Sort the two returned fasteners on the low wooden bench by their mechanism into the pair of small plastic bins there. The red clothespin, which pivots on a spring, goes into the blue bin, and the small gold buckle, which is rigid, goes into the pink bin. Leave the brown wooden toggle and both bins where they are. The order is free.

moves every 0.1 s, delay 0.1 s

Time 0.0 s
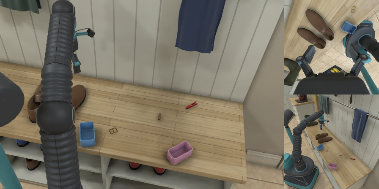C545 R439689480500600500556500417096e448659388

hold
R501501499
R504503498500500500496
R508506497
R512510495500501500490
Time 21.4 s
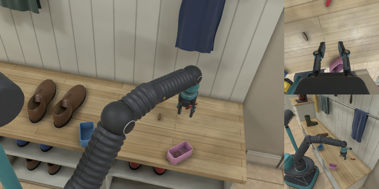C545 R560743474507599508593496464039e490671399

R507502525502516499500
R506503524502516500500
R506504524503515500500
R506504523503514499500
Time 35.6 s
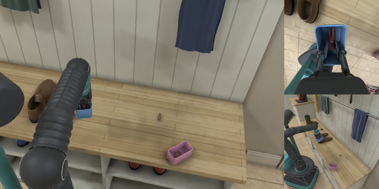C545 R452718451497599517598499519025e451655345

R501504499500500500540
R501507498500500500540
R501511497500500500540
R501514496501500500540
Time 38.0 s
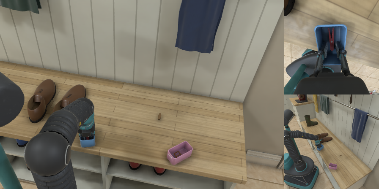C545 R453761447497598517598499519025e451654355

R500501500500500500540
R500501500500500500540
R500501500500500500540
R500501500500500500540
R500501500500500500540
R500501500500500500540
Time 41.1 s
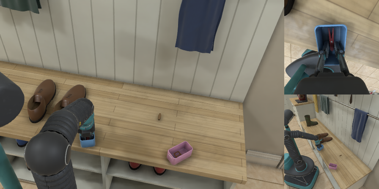C545 R453762447498598517598499519016e451654355

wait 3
R500498500
R500497500
R500496500
R500496500
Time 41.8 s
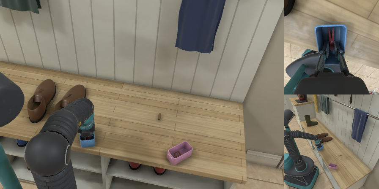C545 R453761447498598518598499519016e451654355

R500495500
R500494500
R500494500
R500494500
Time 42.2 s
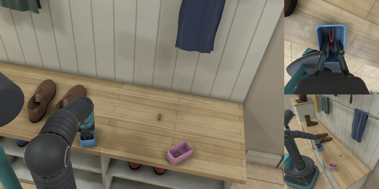C545 R453759447498598517598499519016e451654353

R500496500
R500497500
hold
hold
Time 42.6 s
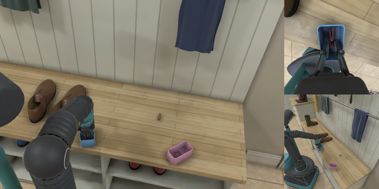C545 R453757447498598517598499519016e451654352

hold
R500498500
R500494500
R501488500
R500483500
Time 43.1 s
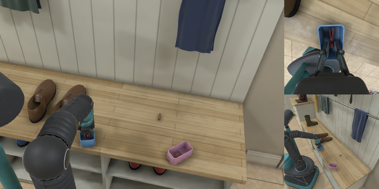C545 R453755447498598518598499519016e451654351

R500478500
R499473500
R500469499
R500466500
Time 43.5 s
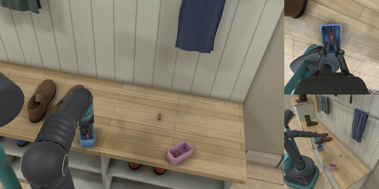C545 R453745447498598518598499519016e451655346

R501463503
R500462506499500500540
R499463507499500500540
R498465507500500500540
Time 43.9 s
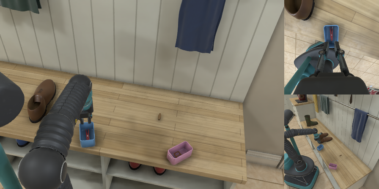C545 R453731448498598517598499519016e451655344

R499468507500500500540
R499472508500500500540
R499477508500500500540
R498481507500500500539
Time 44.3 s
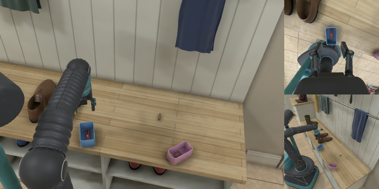C545 R453716452498598517598499519061e451655346

R498487505
R499492503
hold
hold
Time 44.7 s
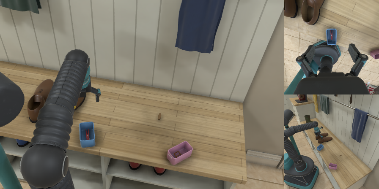C545 R452711454498599517598499519095e451654347

hold
hold
hold
hold
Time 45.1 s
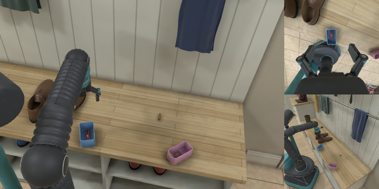C545 R452711454498599517598499519095e451654347

hold
hold
hold
hold
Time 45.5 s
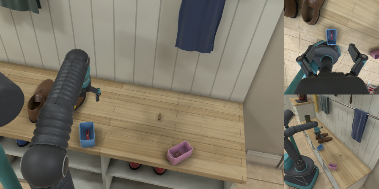C545 R452711454498598517598499519095e451654347

done
